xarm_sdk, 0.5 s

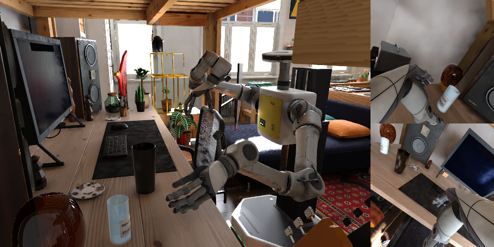R 553 99 194, 0 0 -100, 100 0 0, 104, tips 9 -10 133, 25 112 135, 7 113 135, -11 113 131. L 786 628 113, 89 -22 -40, -28 -96 -10, 90, tips 10 2 134, 24 -104 135, 6 -104 135, -11 -104 131. Camera 901 1210 456, -23 -94 -26, -97 24 0
right.set_servo_cartesian([553.4, 99.3, 194.3, -179.9, 0.1, 89.9])
right.set_gripper_position(850)
right.move_thumb(8.8, -9.9, 133.1)
right.move_index(24.9, 112.2, 134.9)
right.move_middle(6.5, 112.7, 135.3)
right.move_ring(-11.4, 113.1, 131.4)
left.set_servo_cartesian([786.3, 628.5, 112.7, -166.7, -65.4, -28.2])
left.set_gripper_position(735)
left.move_thumb(10.0, 2.0, 134.1)
left.move_index(24.3, -104.0, 135.4)
left.move_middle(6.4, -103.8, 135.3)
left.move_ring(-11.3, -104.0, 131.2)

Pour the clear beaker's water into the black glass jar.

right.set_servo_cartesian([553.3, 99.1, 194.6, -179.9, 0.0, 90.0])
left.set_servo_cartesian([826.1, 644.7, 96.3, -178.0, -73.1, -9.5])
left.set_gripper_position(733)
left.move_thumb(10.1, 2.0, 134.1)
left.move_middle(6.4, -103.3, 135.3)
left.move_ring(-11.4, -103.9, 131.2)
